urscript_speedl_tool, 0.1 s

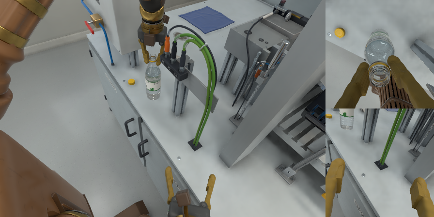R 85 501 155, 16 34 92, 98 -1 -17, 100. L -24 432 550, 0 100 0, 98 0 -22, 26. Camera 630, 2 80 60, 100 -3 0

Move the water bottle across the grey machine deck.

speedl(in_tool([0.000, 0.000, 0.000, 0.00, 0.00, 0.00]), a=5) # right
rq_move(0) # right
speedl(in_tool([0.000, 0.000, 0.000, 0.00, 0.00, 0.00]), a=5) # left
rq_move(254) # left
